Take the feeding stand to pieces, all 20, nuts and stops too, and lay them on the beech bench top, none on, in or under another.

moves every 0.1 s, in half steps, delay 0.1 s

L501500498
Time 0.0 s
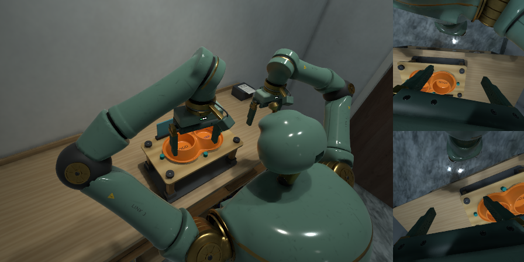C541 R568612396499600501410500456110e635583408 L504598343500600499410500456110e451577309

B502499503
R501498498 B506497510
B511495519
B516494526
B520493531
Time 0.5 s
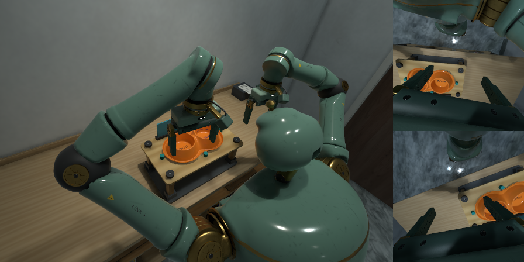C541 R563612400499600501413500451110e629583416 L501598344500600499413500451110e450577307

B521492533
L500498500 B519492532
B516493527
B513495520
B507498511
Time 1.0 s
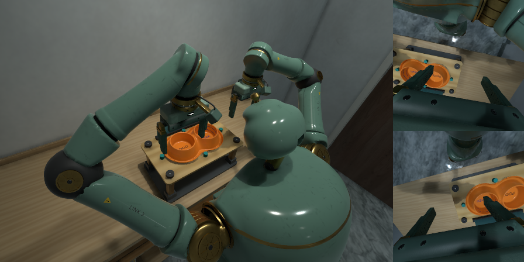C541 R550612408499600501418500442110e614583431 L495598346501600499418500442110e448577304

hold
hold
hold
hold
hold
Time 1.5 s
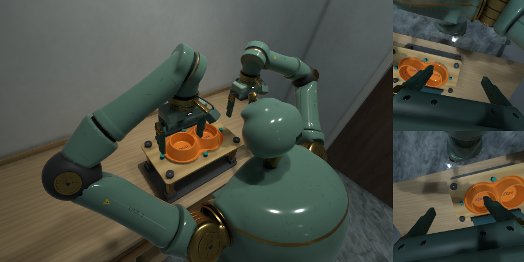C541 R550612408499600501419500442110e613583432 L494598346501600499419500442110e448577303

hold
R499500499500502500493 L501500499500500500496
R479502504500516500500 L494508503500498500500
R458506509500532500489 L486518506500496500494
R439510513500546500500 L479526510500496500500
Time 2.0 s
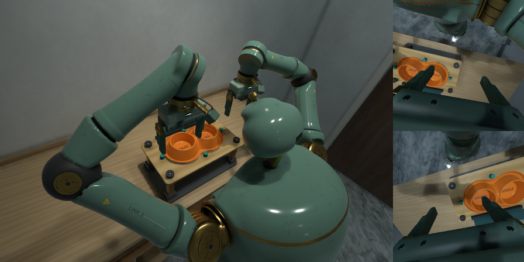C541 R545612409499600501412500452092e609583432 L493600346501600499420500440100e447578303

R427512518500556500489 L475534512500494500492
R422514519501560501500 L472540514500492500500
R421516521501562501489 L470542516500492500491
R421514521501562501500 L470542516501492501500
R422514519501562501489 L470544516501492501492
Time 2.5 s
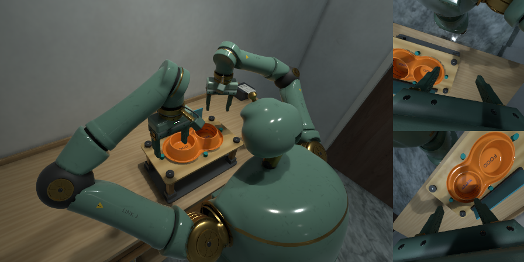C541 R524616415501600501400501507070e591584431 L485611351500600499424500435083e442586303

R421512518501562501500 L468544516500490500500
R421510518501560501489 L468544516500490500492
R422512519501560501500 L468544516501492501500
R422514519500562503490 L470542516501492501494
R424516518500560503500 L473538513500492500500
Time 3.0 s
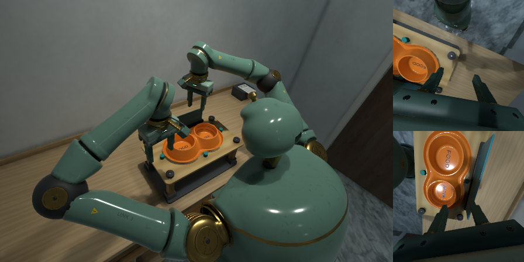C541 R502620421501600500420501561038e571586424 L477623355500600500430500429061e438594302

R429524515501556501500 L476532510500494500497
R452536509501538501500 L482526507500496500500
R477544503501518501500e480538509 L489518506501496501500
R494528503 L497508506
R501508501501502501503
